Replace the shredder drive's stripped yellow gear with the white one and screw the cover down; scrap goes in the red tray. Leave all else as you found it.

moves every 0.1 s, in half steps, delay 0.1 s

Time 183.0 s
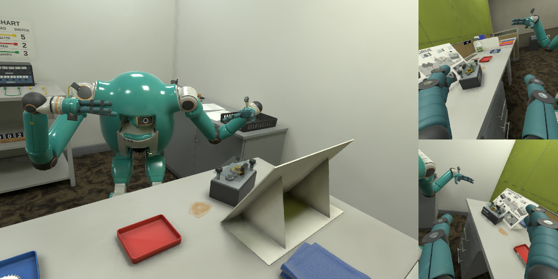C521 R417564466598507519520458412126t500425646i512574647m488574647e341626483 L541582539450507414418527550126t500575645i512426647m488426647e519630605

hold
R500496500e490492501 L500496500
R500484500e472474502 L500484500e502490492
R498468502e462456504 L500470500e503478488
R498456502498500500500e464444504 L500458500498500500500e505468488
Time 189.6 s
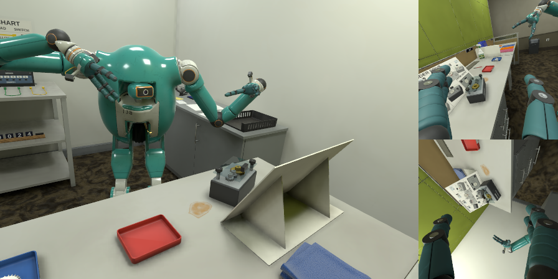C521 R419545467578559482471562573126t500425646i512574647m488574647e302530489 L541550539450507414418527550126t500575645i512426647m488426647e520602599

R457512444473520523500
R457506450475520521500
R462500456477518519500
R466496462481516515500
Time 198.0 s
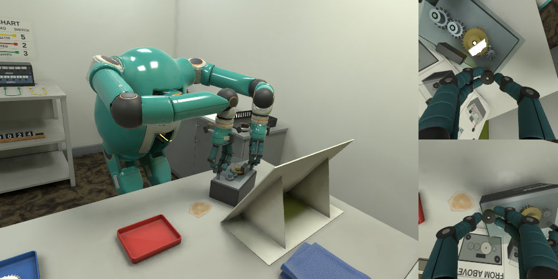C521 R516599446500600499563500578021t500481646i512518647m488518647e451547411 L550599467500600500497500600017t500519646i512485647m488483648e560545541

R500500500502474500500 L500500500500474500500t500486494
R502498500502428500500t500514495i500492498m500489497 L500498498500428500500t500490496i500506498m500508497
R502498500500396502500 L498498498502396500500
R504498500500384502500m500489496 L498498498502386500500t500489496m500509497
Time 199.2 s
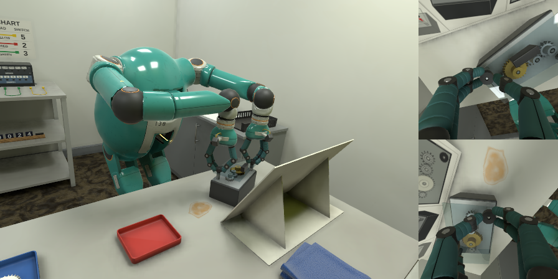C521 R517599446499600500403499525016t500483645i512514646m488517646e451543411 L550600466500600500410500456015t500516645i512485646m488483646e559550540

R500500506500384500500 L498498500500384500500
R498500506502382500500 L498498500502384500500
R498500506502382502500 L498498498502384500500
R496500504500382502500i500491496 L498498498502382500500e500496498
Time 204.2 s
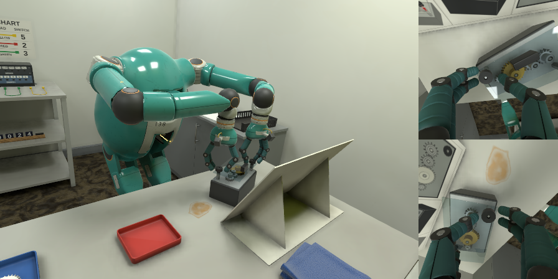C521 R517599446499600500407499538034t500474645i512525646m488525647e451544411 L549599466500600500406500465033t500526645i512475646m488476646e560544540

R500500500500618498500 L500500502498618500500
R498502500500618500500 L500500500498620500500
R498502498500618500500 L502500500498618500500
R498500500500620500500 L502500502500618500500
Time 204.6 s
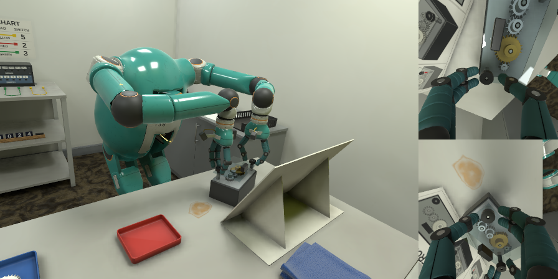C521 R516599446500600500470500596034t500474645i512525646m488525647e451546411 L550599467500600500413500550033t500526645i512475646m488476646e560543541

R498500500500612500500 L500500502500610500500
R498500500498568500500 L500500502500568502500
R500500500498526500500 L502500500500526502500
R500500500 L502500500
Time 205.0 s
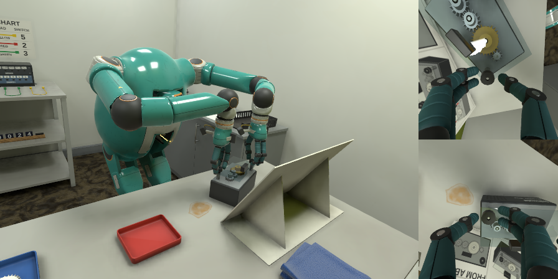C521 R516599446500600501542500591034t500474645i512525646m488525647e450548411 L550599467500600500469500595033t500526645i512475646m488476646e561542541

hold
hold
hold
R500500500500496500500t500508500i500492500m500492500 L500500500500496498500t500492500i500508500m500507500
R502500500500492500500t500511500i500488500m500488500 L500500500500492498500t500489500i500511500m500511500
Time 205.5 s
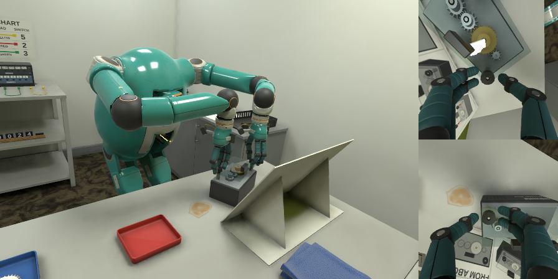C521 R516599446500600500544500590034t500474645i512525646m488525647e450548411 L550599467499600500471500596033t500526645i512475646m488476646e561542541

R502500500500488500500t500511500i500488500m500488500 L498500500500488500500t500488500i500511500m500511500
R502500500500480500500t500502499i500498499m500498499 L498500498500478500500t500497499i500502499m500502499
R502500500502442500500t500506497i500498498m500496498 L498500498500442500500t500493497i500503498m500504498
R502500500502402500500t500512494i500494497m500492496 L498502498500404500500t500488494i500507496m500508496
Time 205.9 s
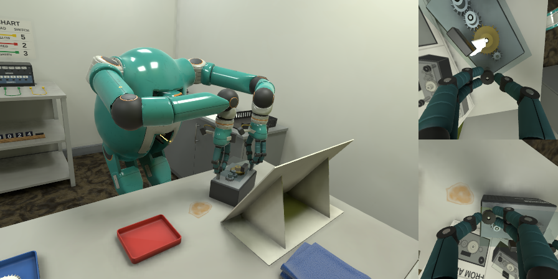C521 R516599446500600500535500594018t500481646i512515647m488517647e451548411 L550599467500600500461500592018t500519646i512484647m488483647e561542541

R504500500502386500500t500514494i500492497m500491496 L498500498502386500500t500487494i500508497m500510496
R504498502500382500500t500515494i500491497m500489496 L498500498502382500500t500486494i500509497m500511496
R504498504500380500500t500514495 L498500498502380498500t500487495m500512496
R504498504502380500500 L498498498502382500500
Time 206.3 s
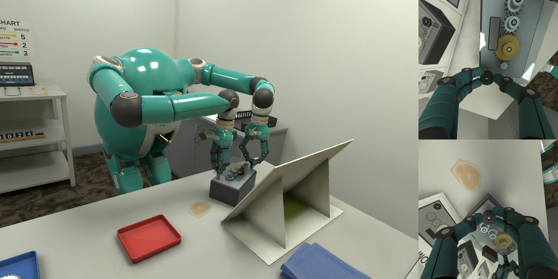C521 R516600446499600500448500585016t500483645i512515646m488517646e451546411 L550599467500600500403500526016t500517644i512485645m488483646e560543540

R502498504502382500500 L500498498502382500500
R502498506500380500500 L500500498502380500500
R502498506500380500500 L498500498500382500500
R500498506502380500500 L498500500500382500500
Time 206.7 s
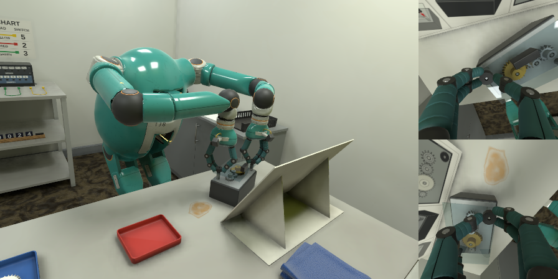C521 R517600446499600500403500524016t500483645i512515646m488517646e451544411 L550599466500600501413501450016t500516644i512484646m488482646e560544540

R500498506502382502500 L498500500502382500500
R498498506500382502500 L498500500502382500500
R498498506500380500500 L498500500502382500500
R496498506502380500500 L496500500502380500500
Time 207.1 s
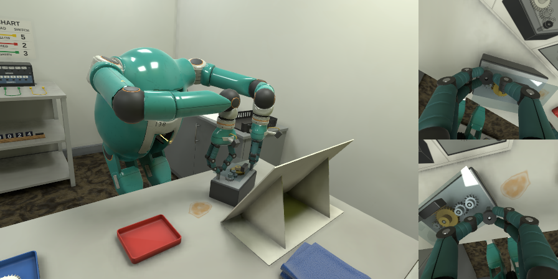C521 R517599446499600499427499431016t500483645i512515646m488517646e452542411 L551599466500600500495500400016t500516644i512484646m488483646e560546540

R496498504502380502500 L496500500502380500500
R496498504502380502500 L496500500500380500500
R496498502500380500500 L496500500500382500500
R496498502500380500500 L496500498502382500500e494518500
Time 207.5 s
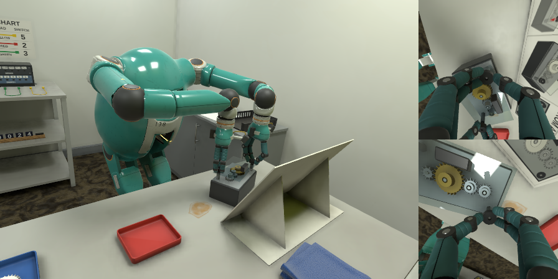C521 R517599447500600500497500400016t500484645i512515646m488518647e452541411 L551599467500600500567500426015t500516644i512484646m488483646e560547540

R496498500500380502500 L496500498502382500500
R496498498502380502500 L496500498500380500500
R496498498502380502500 L496500498500380500500
R498498498500382502500 L496500498502382500500
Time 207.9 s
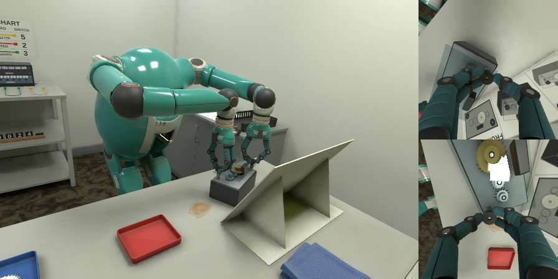C521 R516599447500600500576500436016t500484645i512515646m488518647e451540411 L551599467500600500600500506015t500517645i512484646m488484646e559550541

R498498498500380500500 L496500498502382500500
R500498496500390500500 L496500496500390500500
R500498498500430502500 L498500496500430500500
L498500496500474500500
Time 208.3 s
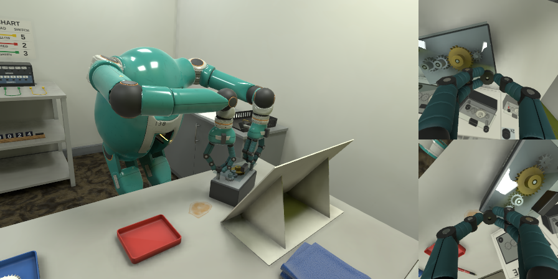C521 R516599447501600500599499516016t500483645i512515646m488517647e450539410 L550599467500600500561500579015t500517645i512485645m488484646e558553541

R500498498500496500500
hold
L500500500500500500500
hold
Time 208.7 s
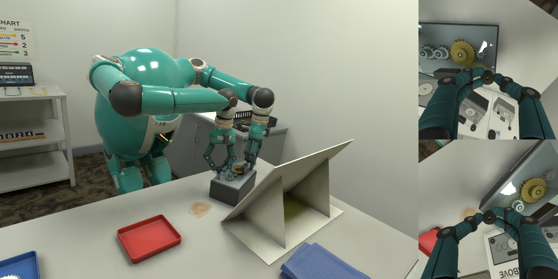C521 R516599447500600500596500527016t500483645i512515646m488517647e450539410 L550599467500600500550500586015t500517645i512485645m488484646e558553540

hold
hold
R500498500500504500500t500511496i500492497m500489496 L500500498500506500500t500488496i500507498m500509497
R500498500500508500500t500504499i500497499m500495499 L500500496500510500500t500495498i500503499m500504499
R500498500500514500500t500499500i500501500m500501500 L500500496498514500500t500501500i500499500m500499500
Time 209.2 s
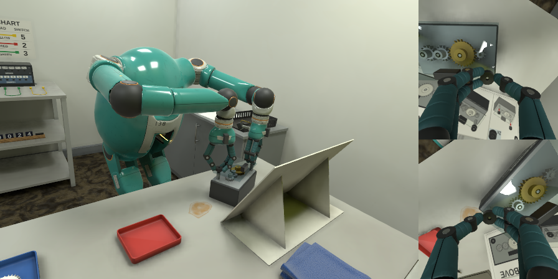C521 R516599447500600500597500525016t500483645i512515646m488518647e450539410 L550599467500600500553500585016t500518645i512485646m488484646e558553540

R500498500500524500500t500498500i500502500m500502500 L500500496498524500500t500502500i500498500m500498500
R500498500500560500500t500497500i500503500m500503500 L500500498498560500500t500502500i500497500m500496500
R500500500500596500500t500497500i500504500m500504500 L500500498498598500500t500503500i500496500m500495500
R500502502500614500500t500494500i500507500m500505500 L502500498498616500500t500505500i500493501m500494501
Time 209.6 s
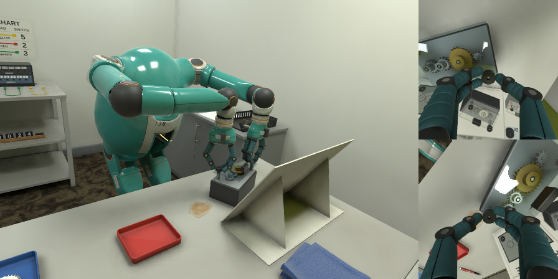C521 R516599447500600500600500492022t500480645i512518646m488520647e450539410 L550599467500600499578501563022t500521645i512483646m488482646e558553540

R500502502500618498500 L502500498500618500500t500506500m500495501
R502500502498620498500t500496500 L500500498500618500500t500504500i500495501
R502498500498618500500i500502500 L500498498498618500500t500501500i500497500m500498500
R502498502500618500500 L500498500498620500500m500498500
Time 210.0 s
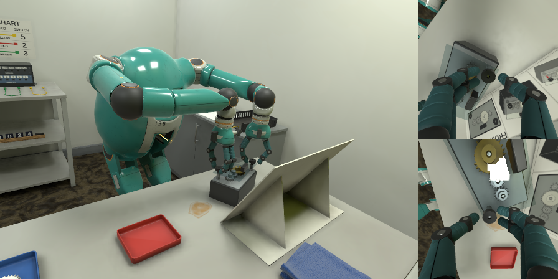C521 R516599447500600499557499418033t500475645i512524646m488525647e451540411 L550599466500600500598500479033t500527645i512477647m488477647e559550540

R500500502500618498500 L498500500498620500500
R500500500500618498500 L498500498498618500500
R502500500500618498500 L498500498498618500500
R502500498500618500500i500501501 L498500498498618500500
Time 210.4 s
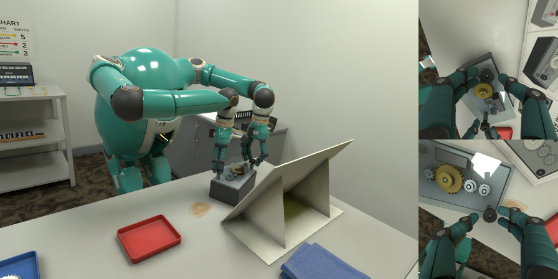C521 R516599447500600500472500404034t500474645i512524646m488525647e451542411 L550599466500600500545500411034t500526645i512475646m488475647e559547540

R502500498498618500500 L498500500500618500500
R502500500498618500500 L498500500500618500500
R502500500500620498500 L500498500498620502500
R500500498500620498500e498502498 L500500502498620502500
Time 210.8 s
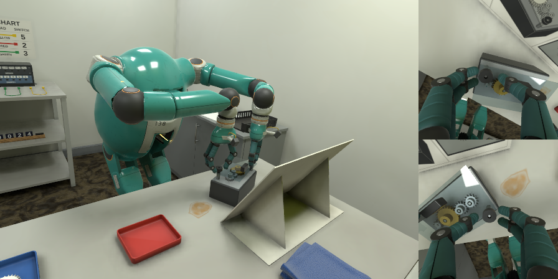C521 R517599447499600500408499461034t500474645i512525647m488525647e452544411 L550599466500600501459501409034t500526645i512475646m488475647e559545539

R500500498500620500500 L498500502498618500500
R500502498500618500500 L498500502498618500500
R500502498498618500500 L500500502498620500500
R498502500498618500500 L500502502498620500500
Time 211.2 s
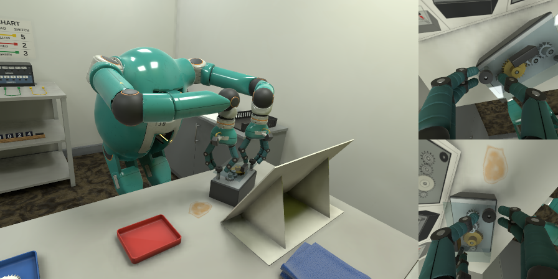C521 R517599446500600501412500548034t500474645i512525647m488525647e451545411 L550599467500600500403501475034t500526645i512475646m488475647e560544540

R498500500500618498500 L500500500498618500500
R498500498500618498500 L500500500498618500500
R498500498500618500500 L500500502500618500500
R498502500500618500500 L502502502500618500500
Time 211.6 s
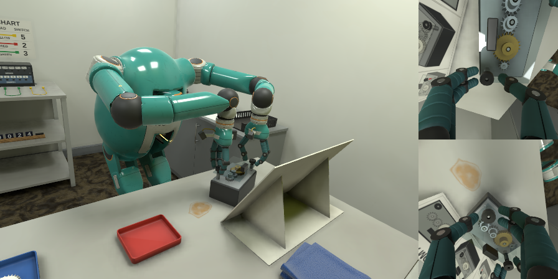C521 R516599446500600501481500598034t500474645i512525647m488525647e450547411 L549599467501600500419501559034t500526645i512475646m488475647e560542540

R498500500498612500500 L502500502498610502500
R498500500498570500500 L502500502500570502500
R500500500500526500500 L500500500500526500500
hold
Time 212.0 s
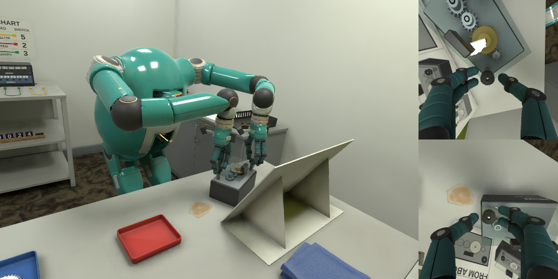C521 R516599446500600500544500590034t500474645i512525647m488525647e450549412 L550599467500600500471500596034t500526645i512475646m488475647e560541541

hold
R500500502500494500500t500504500i500495500m500495500 L500500500500496500500t500496500i500504500m500504500
R500500502500490500500t500512500i500487500m500487500 L500500500500492500500t500488500i500512500m500512500
R500500500500488500500t500512500 L500500500500488500500t500488500m500512500
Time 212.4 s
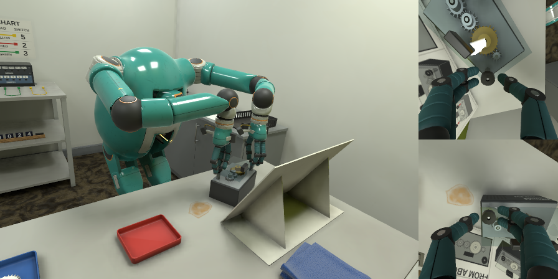C521 R516599446500600500542500591030t500476645i512523647m488523647e450549412 L550599467500600500469500595030t500524645i512477646m488477647e560541541

R502500500500480500500t500503499i500497499m500497499 L500500500500480500500t500498499i500502499m500502499
R502500502500444500500t500505497i500497498m500496497 L500500498500442500500t500494497i500502498m500504498
R504500502500404500500t500511494i500493496m500492495 L500500498502404502500t500489495i500505497m500508496
R504498500500384500500t500514494i500491496m500491496 L500500498502386502500t500487495i500508497m500511496
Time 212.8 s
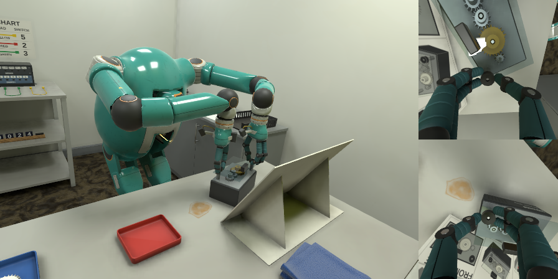C521 R516599446500600500512500599019t500480645i512516646m488516646e450549412 L550600467500600500441500581018t500518645i512484645m488482646e560542541

R504498502502380500500t500515494i500491497m500491497 L500498498502380500500m500511496
R504496504502380502500i500491497 L500498500502380498500t500487495i500508498m500513496
R502496504500380500500t500514495 L498498500502380498500t500488495
R502498506500380500500 L498498500502380500500
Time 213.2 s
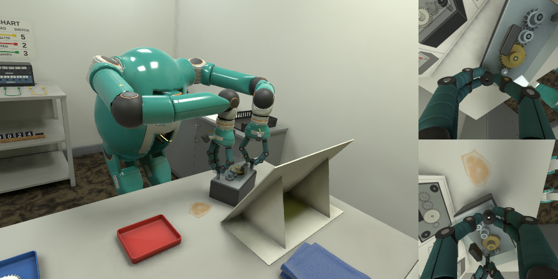C521 R517599446499600500431499572016t500482645i512515646m488515646e451546411 L550599466500600500400500505015t500516644i512486645m488482646e560543540

R502496506502380500500 L498498500500382500500m500514495
R502496506502380500500 L498500500500382500500
R500498506502380500500 L496500500502380500500
R500498506500380500500 L496498500502380502500
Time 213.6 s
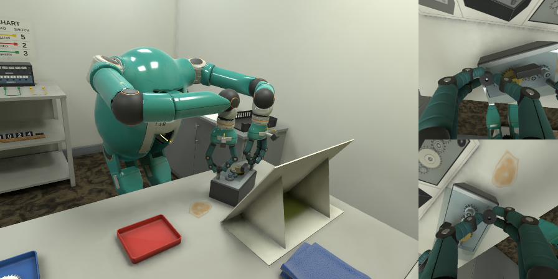C521 R517599446500600500400500491016t500483645i512516646m488516646e451544411 L551599466501600500434500425015t500516644i512486645m488482647e560544540

R498496506500380500500i500489496m500490497 L496498500502382502500
R498496506500380502500 L494498500502382500500
R498498506502378502500 L494498498500382500500
R496498504502378500500 L494498498500382500500
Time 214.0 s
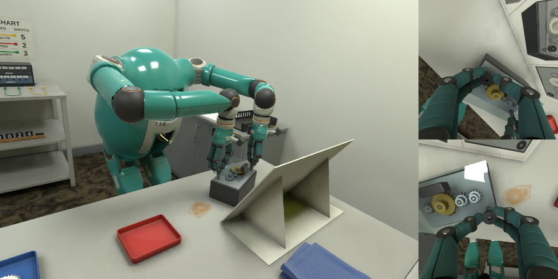C521 R517599447499600500454499411016t500483644i512516646m488517647e452542411 L551599467500600500527500404015t500516644i512486645m488482647e560546540

R496496504502380500500 L494498498500382500500
R496498502502380502500 L494498496502380500500t500489496i500509496
R496498502502382502500 L494498496500382500500e494516496
R498496502502380500500 L494498496500382500500
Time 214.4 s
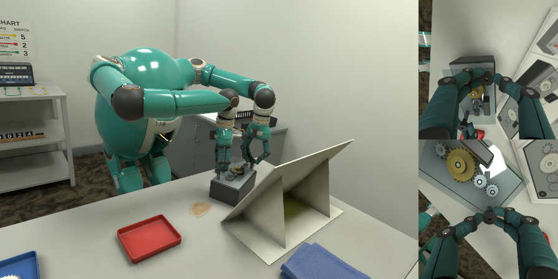C521 R516599447500600500530500405016t500484644i512516646m488517647e451541411 L551599467500600501587500451015t500516645i512486645m488482647e559547540

R498498500500380500500 L496498494500382500500
R498498500500380500500 L496498494500382500500
R498496500502380502500 L498498494500380500500
R500498498502380502500 L498498494500380500500
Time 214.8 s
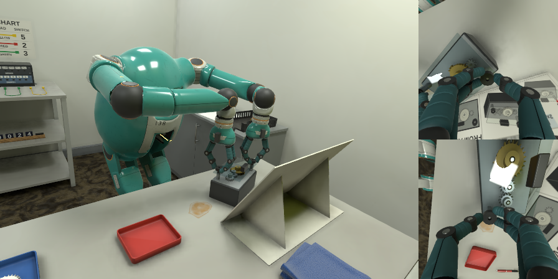C521 R516599447500600499593499464016t500483645i512516646m488517647e451540411 L550599468500600501593500536015t500517645i512486645m488483646e559550541

R500498498502388502500t500511496m500488496 L500498496500388498500
R500498500500430500500 L500498496500430498500
R500498500500476500500 L502498496500474500500
hold
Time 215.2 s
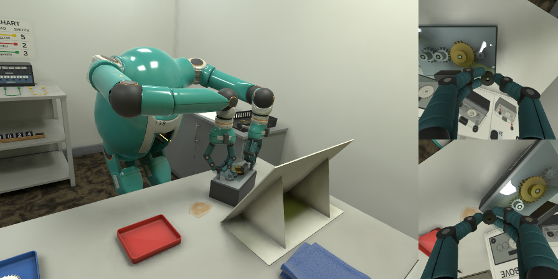C521 R516599447501600500596499527016t500483645i512515646m488516647e450539410 L550599467500600500552500585015t500517645i512487645m488483646e558553540

hold
L500500500500500500500
hold
hold
hold
L500500500
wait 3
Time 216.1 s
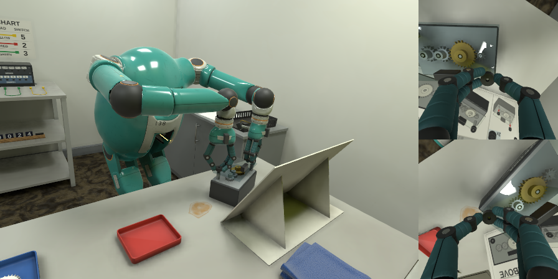C521 R516599447500600500596500527016t500483645i512515646m488516647e450539410 L550599468500600501551500586015t500517645i512487645m488483646e558553540

Rt500512495i500491496m500490496 Li500507497m500511496
R500498502500502500500t500506498i500496498m500495498 L502500498500504500500t500494498i500503499m500505498
R500498502500508500500t500499500i500501500m500501500 L504498496498510500500t500501500i500499500m500499500
R500498502500512500500t500498500i500502500m500502500 L502498496498514500500t500502500i500498500m500498500
R500498502500522500500t500497500i500503500m500502500 L502498496498524500500t500502500i500497500m500497500
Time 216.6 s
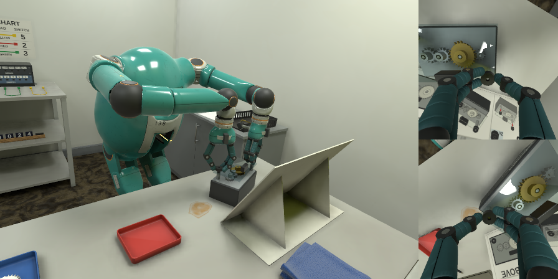C521 R516599447500600500597500523019t500481645i512516646m488517647e450539410 L550599467500600500555500583018t500519645i512486645m488482646e558553540

R500498500500560500500t500497500i500504500m500503500 L502500496498560500500t500503500i500497500m500496500
R500500500500598500500t500494500i500507501m500507500 L502500498498598500500t500505500i500493501m500494500
R500502500500614500500 L502500498498616500500t500506500i500493501
R500500502498618498500i500505500 L500498498498618500500t500504500i500494501
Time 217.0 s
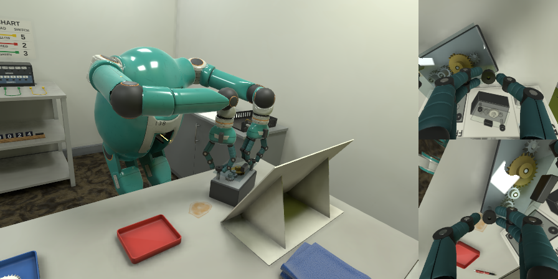C521 R516599447500600500596500471029t500476645i512521646m488522647e451540411 L550599467500600500590500544027t500524646i512481645m488477646e558551540

R502498502498620498500 L500498498498618500500i500496501
R502498502500620498500 L500498498498620500500
R502500500500620500500 L500500500498620500500
R502500500500620500500 L498500498498620500500
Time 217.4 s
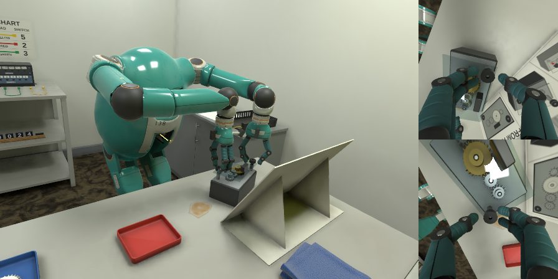C521 R516599447500600500527500404034t500474645i512525646m488525647e451541411 L550599466500600500585500448034t500526646i512476647m488475646e559548540

R502500500500618498500 L498500498498618500500
R500500500500618498500 L498500498498618500500
R500500500500618500500 L498500500498618500500
R502500500498620500500 L498500500498620500500
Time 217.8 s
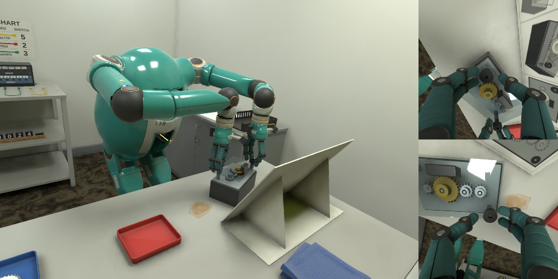C521 R516599447500600500451500413034t500474645i512525646m488525647e451543411 L550599466500600500524500403034t500526646i512476647m488475646e559546540

R502500498498618500500 L498498500498618500500
R502500498500618498500 L498498500498618500500
R500500498500618498500 L498500502498618500500
R500500498500620500500 L500500502498620500500
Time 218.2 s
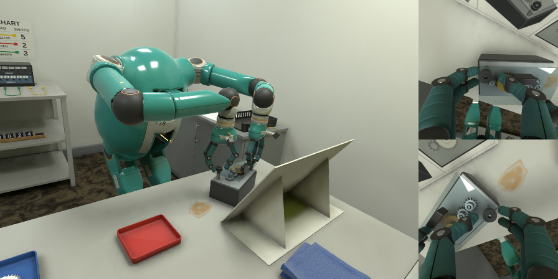C521 R517599447500600500400500494034t500474645i512525646m488525647e451545412 L549599466500600500431500428034t500526646i512476647m488475646e560544540

R500500498498618500500e500502500 L500500502498618500500
R500500498498618500500 L500502502500618500500
R498500498500618500500 L500502502500618500500
R498500500500618498500 L500500500498618502500
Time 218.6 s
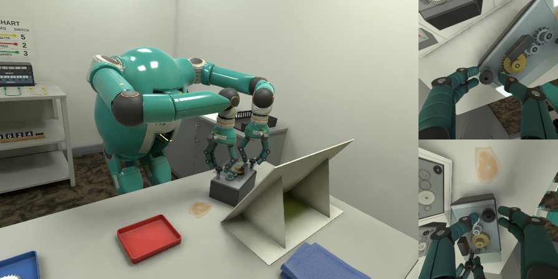C521 R517599447500600500425500566034t500474645i512525646m488525647e451546412 L550599467500600500400500497034t500526646i512476647m488475646e560543540

R498502500498618498500 L500498500498620502500
R498502500500618500500 L500500502498618500500
R498500500500618500500 L502500502498618500500
R498500500500610500500 L502500502498610500500
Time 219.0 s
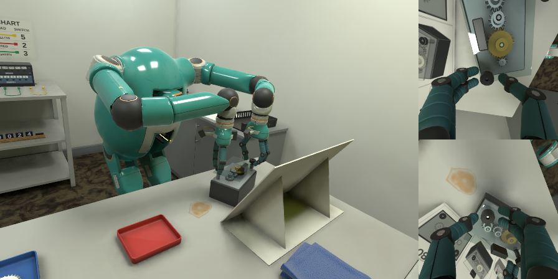C521 R516599446500600500504500600034t500474645i512525646m488525647e450548412 L550599467500600500435500576034t500526646i512476647m488475646e560542541

R500500500500568500500 L502500500500568500500
R500502500500526500500 L500500500500524500500
L500500500500504500500
hold
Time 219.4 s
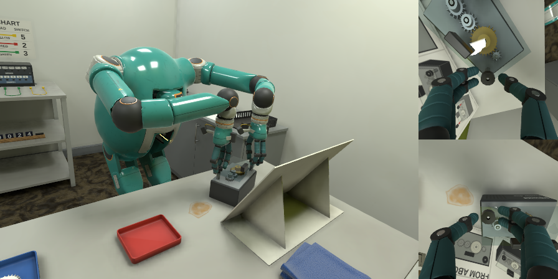C521 R516599446500600500545500589034t500474645i512525646m488525647e450550412 L550599467500600500472500596034t500526646i512476647m488475646e560541541

R500498500500498500500t500504500i500497500m500495499 Lt500496500i500504500m500504500
R500500500500494500500t500512500i500489500m500487499 L500500500500496500500t500488500i500512500m500512500
R500500500500492500500t500512500i500489500m500487500 L500500500500492500500t500488500
R500500500500490500500t500501500i500499500m500499500 L500500500500488500500t500497499i500502499m500502499
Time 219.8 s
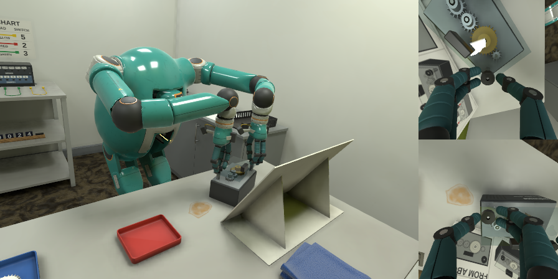C521 R516599446500600500542500591022t500480646i512519647m488518646e450550412 L550599467500600500470500595021t500520646i512482647m488481647e560541541

R500500502500480500500t500503498i500500499m500500499 L500500500500480500500t500494497i500503498m500504498
R500500502500442500500t500509495i500496498m500495497 L500502500500442500500t500489495i500506497m500509496
R502500500500402500500t500514494i500492497m500491496 L500500498500404500500t500486494i500509497m500512496
R502498500500386500500m500492497 L498498498502386500500
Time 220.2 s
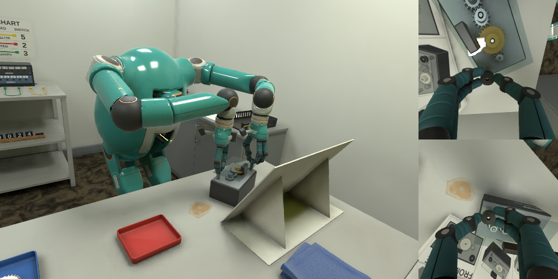C521 R516599446500600500512500599017t500482645i512516645m488516646e450549412 L550599467500600500441500581016t500517645i512486645m488483646e560541541

R504498502500380502500t500514495i500493498m500490497 L498498498502380500500t500487495i500508498
R504498504500380502500 L498498498502382500500i500508497m500511496
R502498504502380500500 L498498498502382500500
R502498506502382500500 L498500498502380500500i500509497
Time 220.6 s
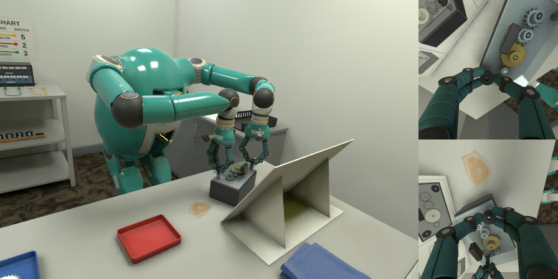C521 R517599446500600500431500572015t500483645i512514645m488516646e451547412 L550599467500600500400500506015t500516645i512486646m488483646e560543540

R502498506502380500500 L498500498500380500500
R500498506502380500500 L498498498500382500500
R500498506500382500500 L498500498502382500500
R500498508500380500500 L498500498502380500500
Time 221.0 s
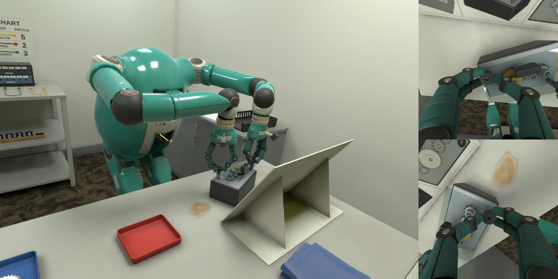C521 R517599446500600500402500481015t500483645i512514645m488516646e451544411 L550599466500600500442500418015t500516644i512486646m488483646e560544540

R498498508502378502500 L498500498502382500500
R496498506502380502500 L498500500502382500500
R496498506502380500500 L498500500500382500500
R496498504502378500500i500492497m500489496 L498500498500380500500
